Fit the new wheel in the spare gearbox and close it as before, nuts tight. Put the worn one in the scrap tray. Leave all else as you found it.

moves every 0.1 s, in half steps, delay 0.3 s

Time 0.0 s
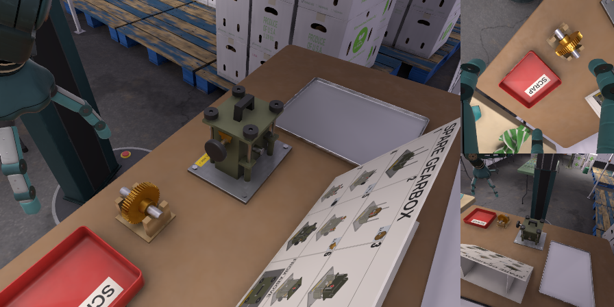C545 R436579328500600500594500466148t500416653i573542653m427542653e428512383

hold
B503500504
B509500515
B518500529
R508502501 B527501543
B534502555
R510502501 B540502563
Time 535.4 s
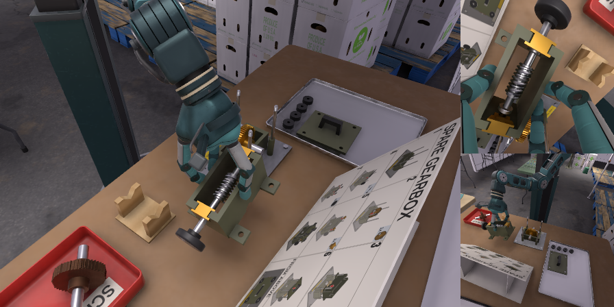C545 R492598340500600500418500558051t500432654i515508656m486508655e461555412

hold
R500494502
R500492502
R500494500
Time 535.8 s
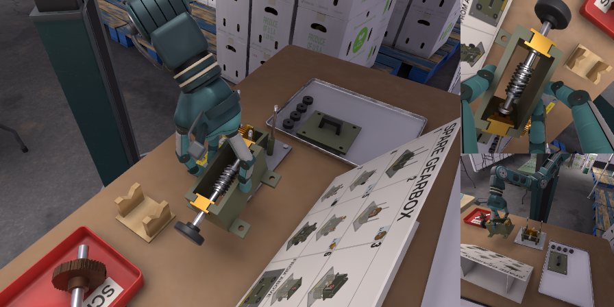C545 R492595340500600501418499558051t500432654i515508656m486508655e461554411

R498508496498500500500
R495524490500500502500
R493532489502500502500
R493530487500500502500
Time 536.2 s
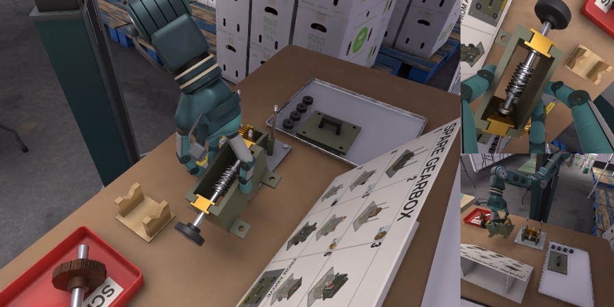C545 R492596339499600501418499558051t500432654i515508656m486508655e461554411

R495530486500500502500
R495530488500500502500
R495530488500500502500
R495530488500500502500
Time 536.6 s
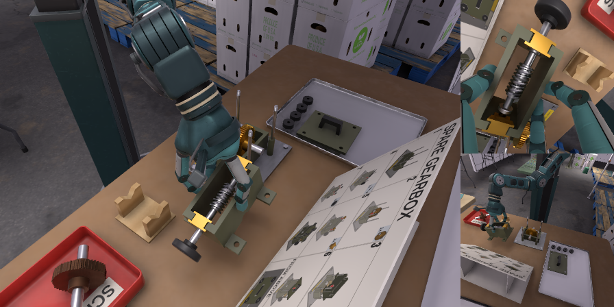C545 R491605336496600503418495558051t500432654i515508656m486508655e462551408

R495524492
R498520496
R500516500
R500512500
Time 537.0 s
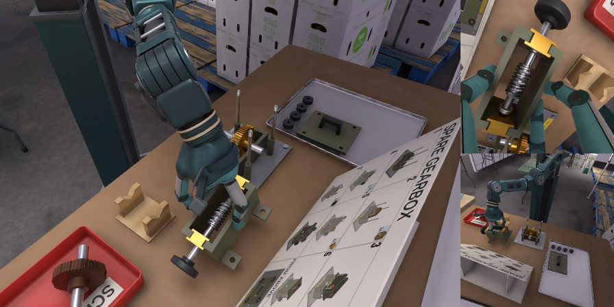C545 R490614334493600505419491558051t500432654i515508656m486508655e462548405

R500510502
R502506502
R504502504
R504500506
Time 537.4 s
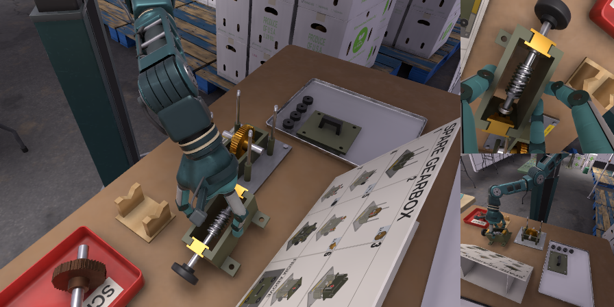C545 R490618334493600505419492558051t500432654i515508656m486508655e463547404

R505502508
R507504510
R505506510
R505506510
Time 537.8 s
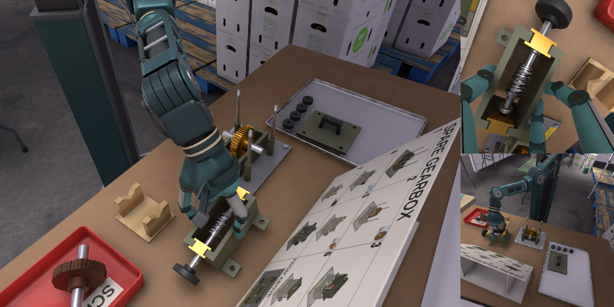C545 R491620334493600505419492558051t500432654i514508656m486508655e463547405

R505506510
R505506510
R505508510
R505512510
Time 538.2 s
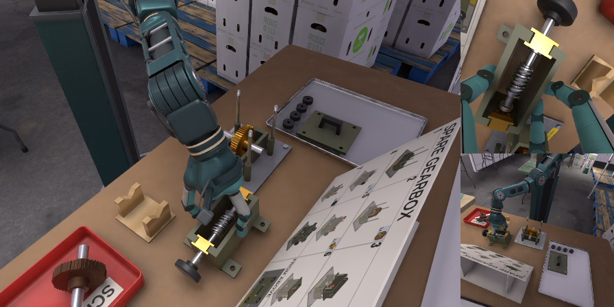C545 R492621336493600504419492558051t500432654i514508655m485508655e464549406

hold
hold
hold
Rt500488498i506503500m494503500
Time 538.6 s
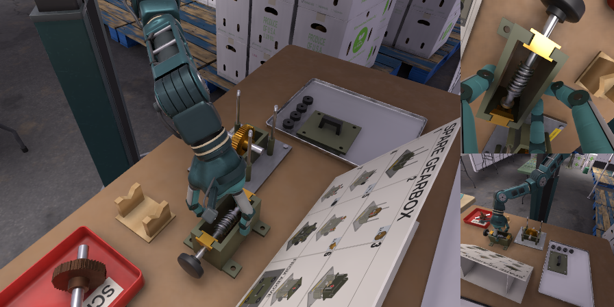C545 R493623338493600504419492558051t500432654i514508655m486508655e464550408

Rt500479494i509505500m491505500
Rt500475492i511507501m489507500
Rt500485495i509505501
R500502500502500502500t500509502i501500499m500500499
R500502502t500521505i497498498m504498499
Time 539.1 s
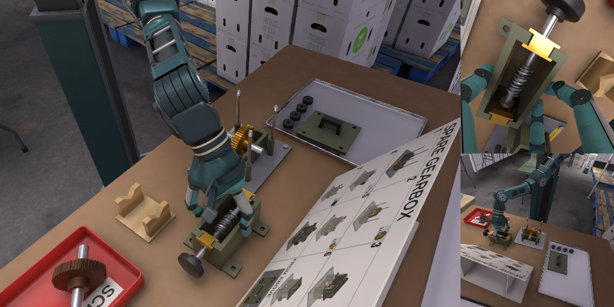C545 R493623338494600504419493558068t500418651i519511655m481511655e464550408

R502500502t500521504m504497498
Rt500513501i498499498
Rt500507500
Rt500508500
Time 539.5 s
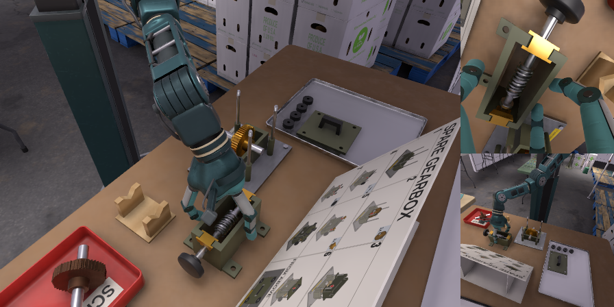C545 R493624338493600505419492558068t500424652i522513654m478513654e464549407

hold
Rt500507501
R496500502i499499500m501500499
R494502500t500505503
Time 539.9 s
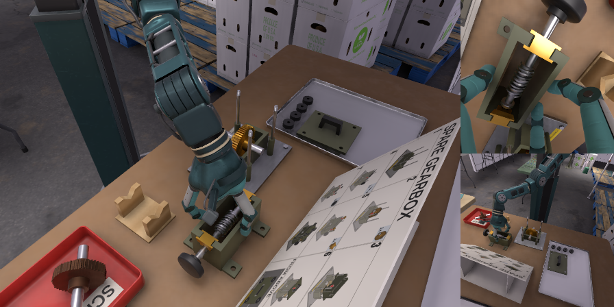C545 R494624338493600505419492558060t500432652i521512653m480512653e464549407

R494506498t500504503i498499500
R494508496t500503502i498499499m502499498
R494508496t500503501
Rt500503500m502499499
R496502500
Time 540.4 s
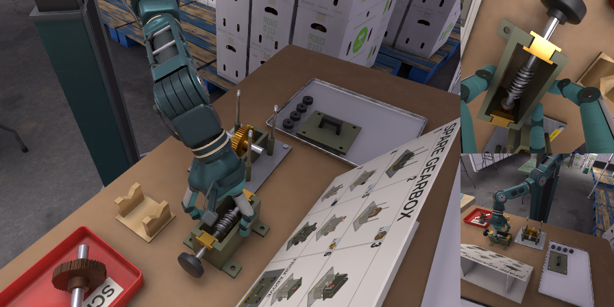C545 R493624337493600504419492557060t500431654i520512653m479512652e464548406

hold
hold
Rt500522499i491495501m509495502
Rt500534497i488493501m512493501
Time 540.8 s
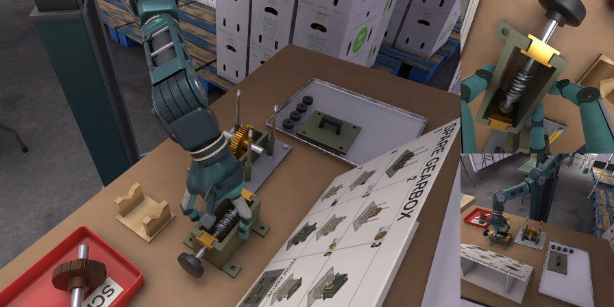C545 R493625337493600505419492557059t500430653i519511652m481511651e464548406

Ri489493500m511493500
Ri490493498m509493497
Ri491493497m509494497
Ri491493497m508494497
Ri492493497m508494497
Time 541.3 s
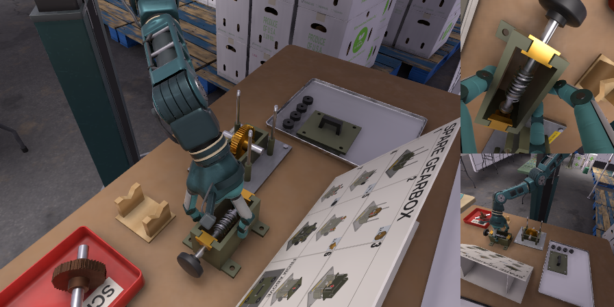C545 R492625337493600505419491557054t500434652i517510656m483510656e464548405

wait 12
R498500502
R498496502
R498494500
R500492498
R500488498
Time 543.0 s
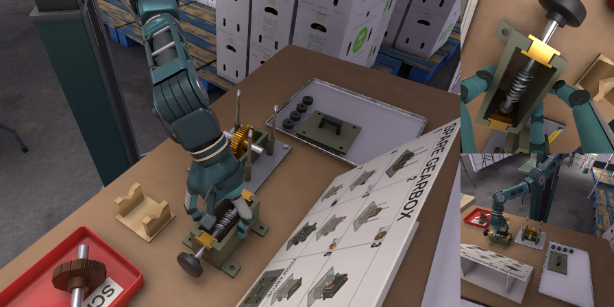C545 R492625337492600505419491557054t500434652i517510657m483510656e464548406

R502486500
R502482498
R502478498
R500476498
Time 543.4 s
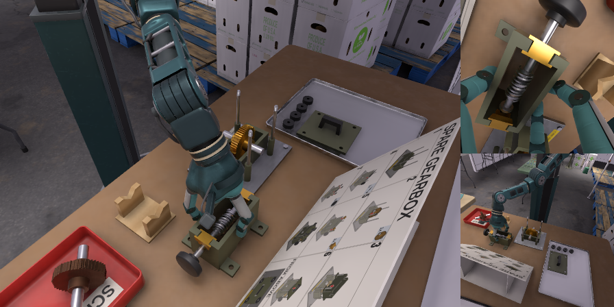C545 R492624337492600506419490557055t500434652i518510657m482510657e464548406

R500474500
R500476500
R500478500
R498486502498500498500
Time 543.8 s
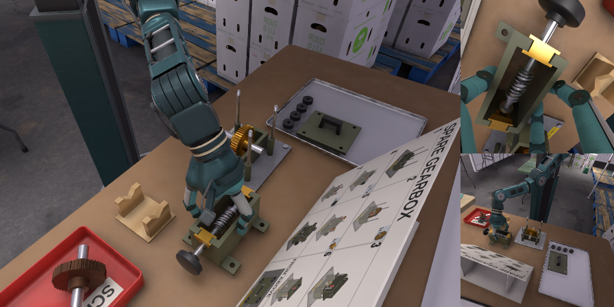C545 R492621337492600506419491557055t500434652i518510657m482510657e464549407

hold
R498492500
hold
hold
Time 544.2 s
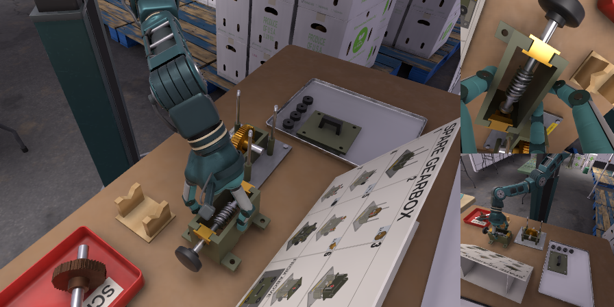C545 R492619337493600505419491558055t500434652i518510657m482510657e463550407

hold
R502484500
R502476502
R500472502
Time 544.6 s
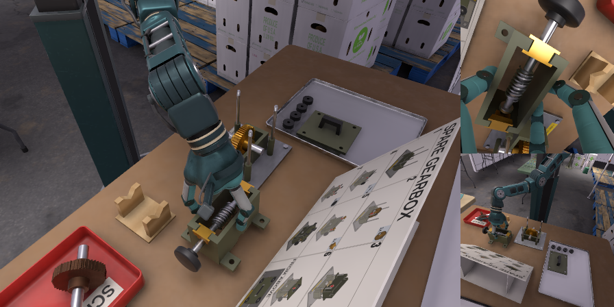C545 R492619337493600505419491558055t500434652i518510658m482510657e463550407

R498470502498500498500
R500466500
R500464500
R500460502
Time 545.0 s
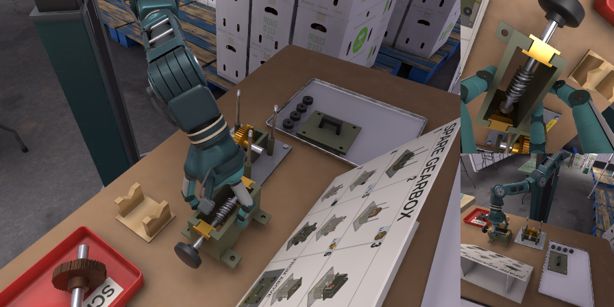C545 R492614337493600505419491558055t500434652i518510658m482510657e463551408

R498456502496500498500
R500456502
R500458502498500500500
R500456502498498500500
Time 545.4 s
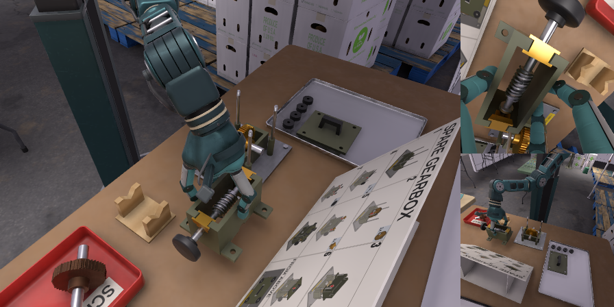C545 R492607337493600504419492558055t500434652i518510658m482510657e463551409

R500456504
R501456510
R499456514
R498458520
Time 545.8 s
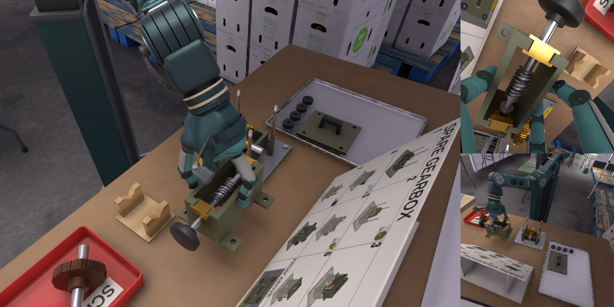C545 R492599337492600504418492557055t500434652i518510658m482510657e463551408

R498458522
R500456522
R502456522
R502464528
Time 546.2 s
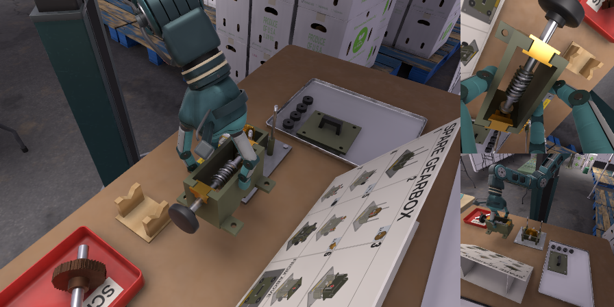C545 R492591341492600503418492557055t500434652i518510658m482510657e463552410

R502470532
R505474538
R507478540
R507486544
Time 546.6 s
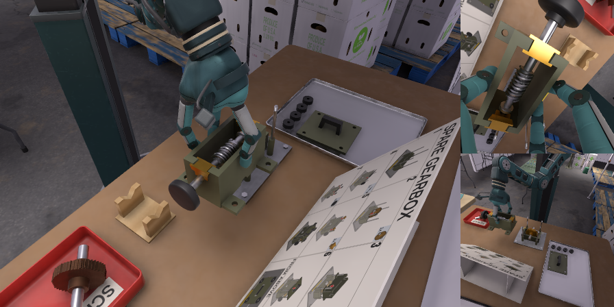C545 R493585347492600503418492557055t500434652i518510658m482510657e464554412

R509488543
R510490545
R510492545
R508494548
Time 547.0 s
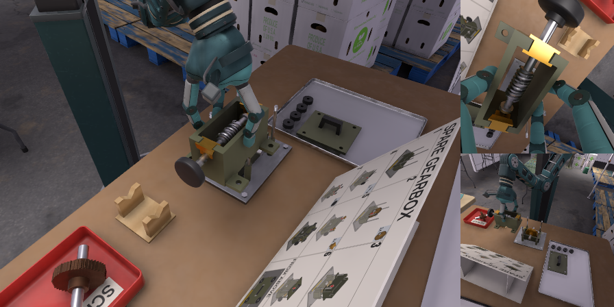C545 R495583356492600503418492557055t500434652i518510658m482510657e465558417

R508492550
R508492550
R508492550
R510494549
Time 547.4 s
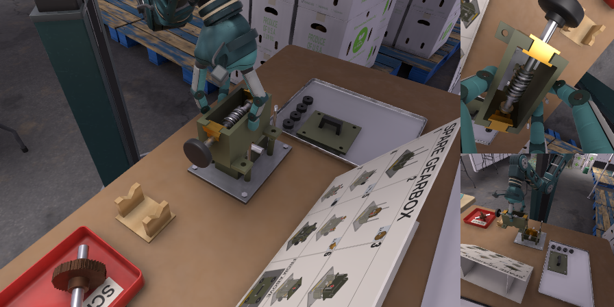C545 R497582366492600503418492557055t500434652i518510658m482510657e465562423

R512494547
R510494547
R507492544
R505492538
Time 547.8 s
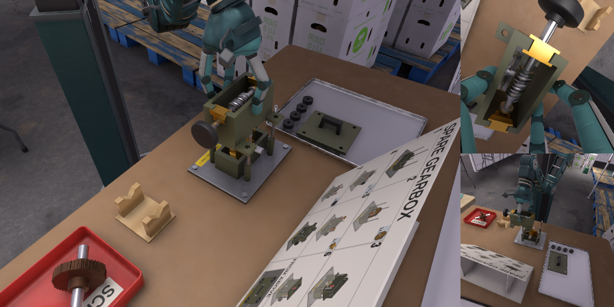C545 R499582376492600503418492557055t500434652i518510658m482510657e465566430

R505494534
R504494530
R504496526
R504498522
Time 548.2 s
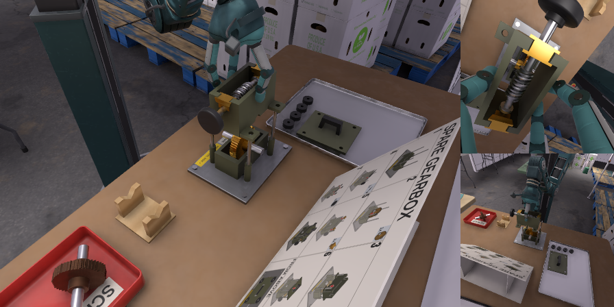C545 R501582385492600503418492557055t500434652i518510658m482510657e465568435

R503498518
hold
hold
hold
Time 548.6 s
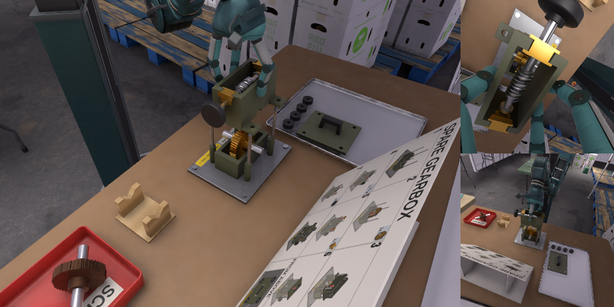C545 R502583390492600503418492557055t500434652i518510658m482510657e465569438

hold
R500492502
R498492502
hold
hold
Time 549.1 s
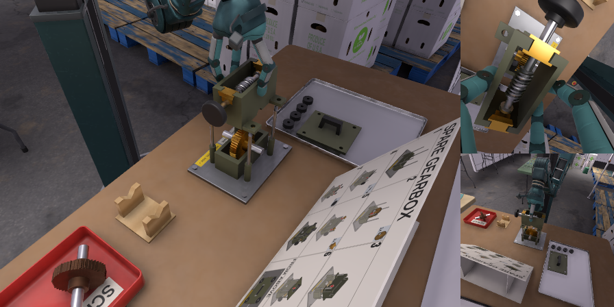C545 R502583390492600504418492557055t500434652i518510658m482510657e465569438

hold
R498494502498500500500
R496496502496500502500
hold
R498494502498502502500
R498494502
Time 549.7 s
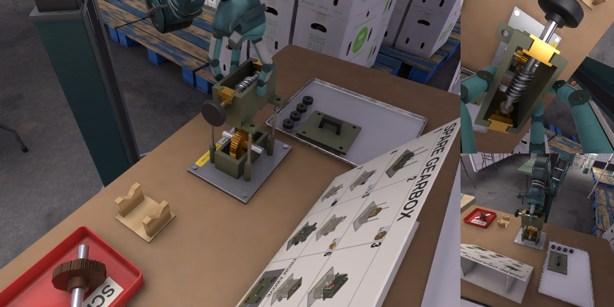C545 R501583390491600503418491557055t500434652i518510658m482510657e465569439

hold
hold
R500492502
hold
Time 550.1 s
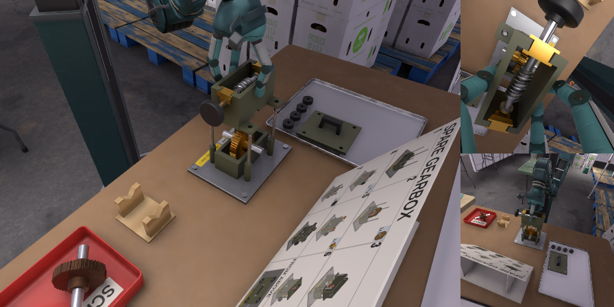C545 R501584390489599503419489558055t500434652i518510658m482510657e465569439

R500494502
R500498500
R498500500
R498498500
R500496502
R500498502
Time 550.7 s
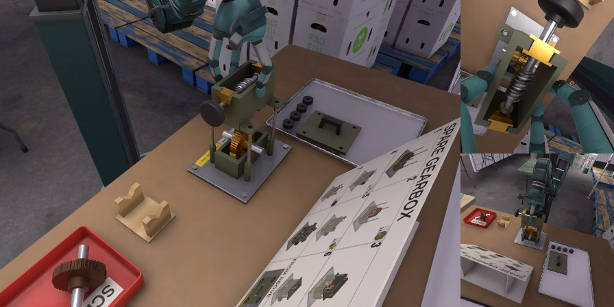C545 R501585390489599503419489558055t500434652i518510658m482510657e465570439

hold
R498498502
R498498500
R500498500
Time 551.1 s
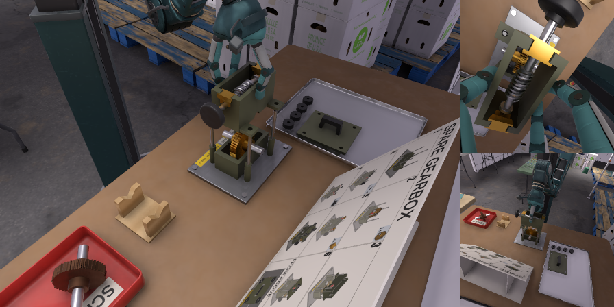C545 R501586390489599503419490558055t500434652i518510658m482510657e465570440

R500496502
hold
hold
hold
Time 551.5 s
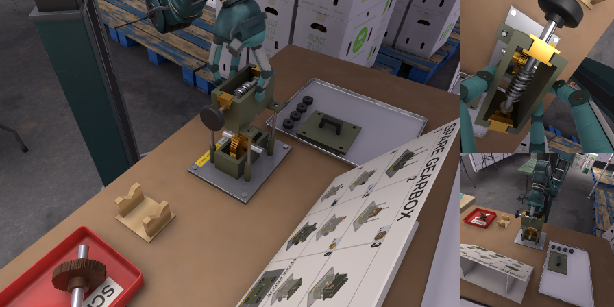C545 R501587390489599503419490558055t500434652i518510658m482510657e464570440

R498496500
R498500500
R498502502
R498502502
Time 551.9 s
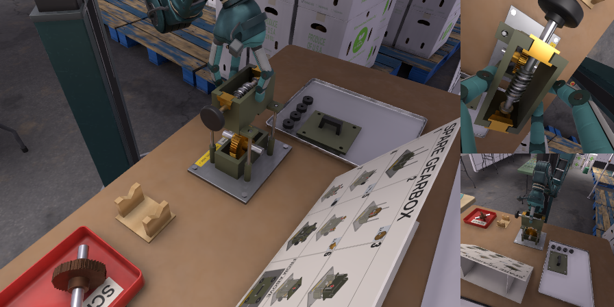C545 R501587390489599503419490558055t500434652i518510658m482510657e464570441

R498504502
R498508500
R500516500
R500524502
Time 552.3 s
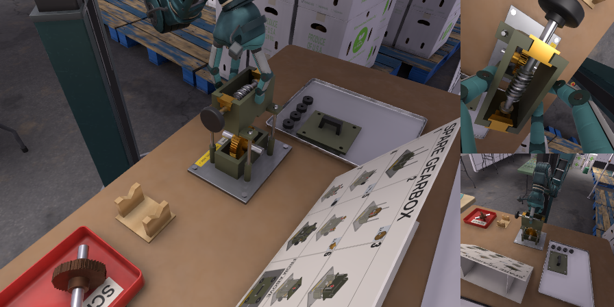C545 R501588391490599502419490558055t500434652i518510658m482510657e464571441

R500530502
R504530500
R506534498
R504518498
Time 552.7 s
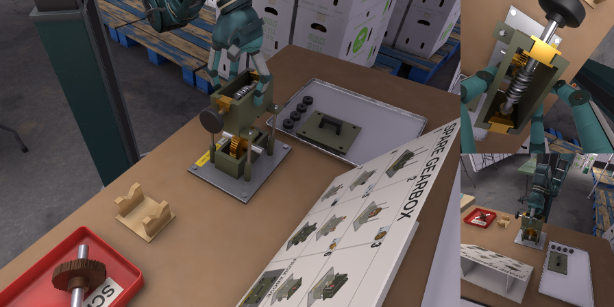C545 R500590391491600501419492558055t500434652i518510658m482510657e462572444

R498508500
R498508502
R500512502
R502514500
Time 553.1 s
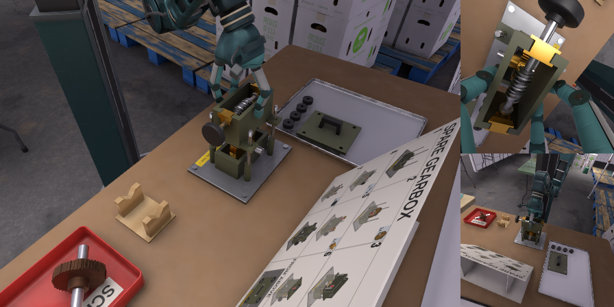C545 R501597390489599503419489558055t500434652i518510658m482510657e461572445

R502514500
R500512500
R500508500
R500504502
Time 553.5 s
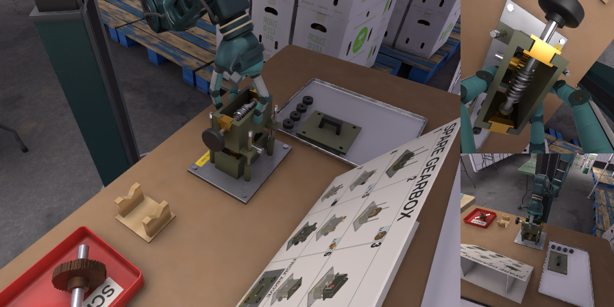C545 R501602390489599503419489558055t500434652i518510658m482510657e460573447

R500502502
R500502500
R500500500
hold
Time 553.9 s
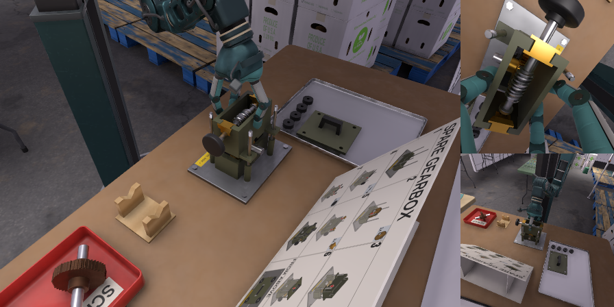C545 R501605391489599503419489558055t500434652i518510658m482511657e459573448

hold
hold
R498494500
hold
R498496502
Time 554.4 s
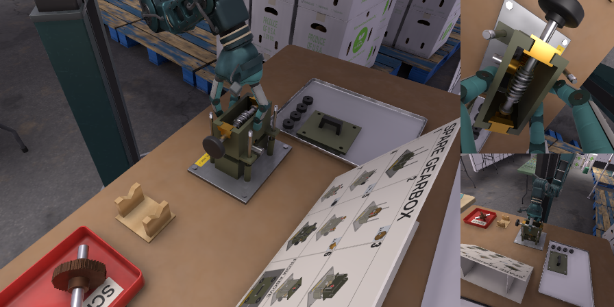C545 R501606390489599503419489558055t500434652i518510658m482511657e459573448

hold
R498496502
R498498502
R500500502
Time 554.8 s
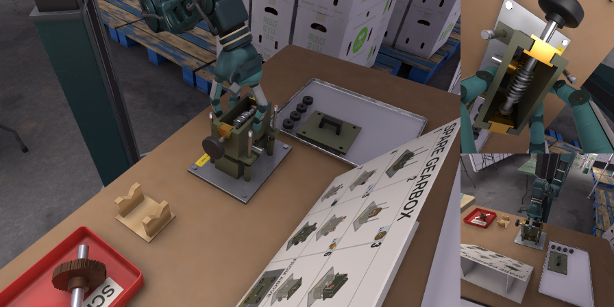C545 R501606391489599503419489558055t500434652i518510658m482511657e458574449

R500500502
hold
R498496502
hold
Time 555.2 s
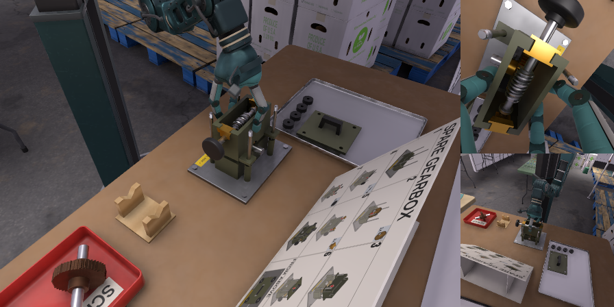C545 R501607391489599503419490558055t500434652i518510658m482511657e458574449

hold
hold
R498496502
R498498502
R498498502
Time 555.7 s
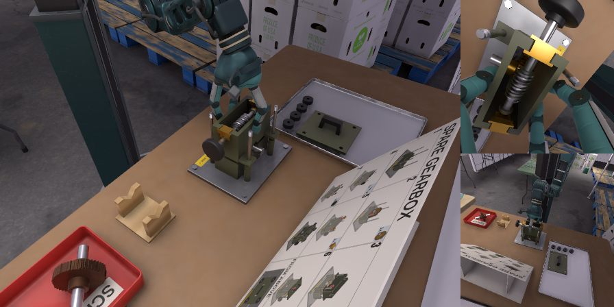C545 R501608391490599503419490558055t500434652i518510658m482511657e458574450

R498498502
R498500500
R498502500
hold
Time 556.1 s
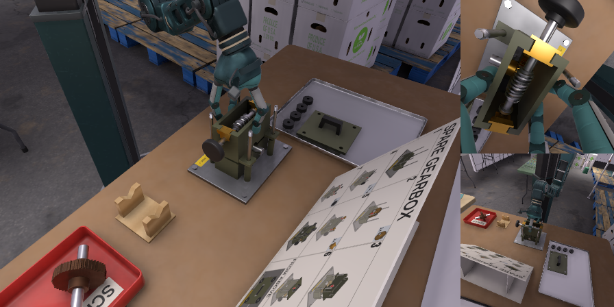C545 R501608391490599502419490558055t500434652i518510658m482511657e457574450

R500504500
R498504500
R496504500
hold
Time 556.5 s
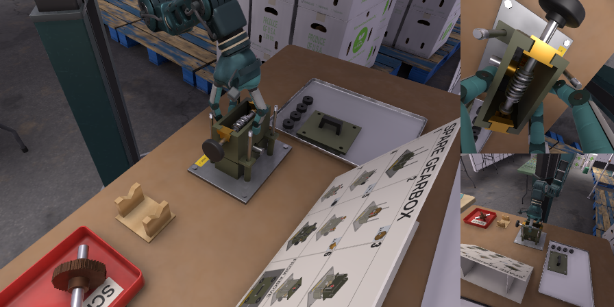C545 R501609391490599502419490558055t500434652i518510658m482510657e457574450

hold
Rt500491500i499500496m504497495
Rt500482497
Rt500479495i501500497
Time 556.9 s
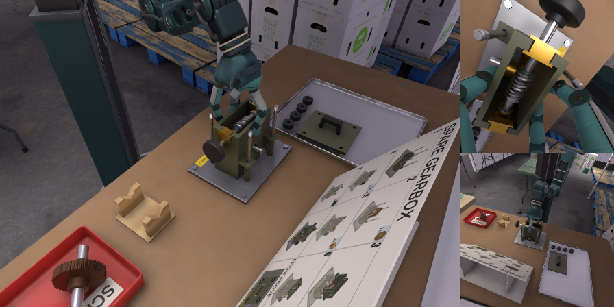C545 R501609391489599502419490558055t500434652i518510657m482510657e458574450

Rt500481495i502501499m500501499
Rt500497500i502501499m499502499
Rt500506503i502500498m499502499
hold
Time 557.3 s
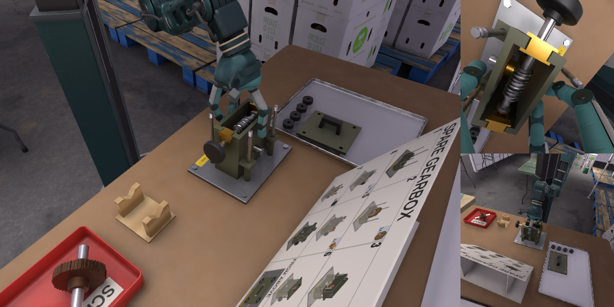C545 R501609391489599502419490558064t500413648i514508653m485509652e457574450

hold
Rt500504501m500500499
R498508496502500500500
Rt500502500
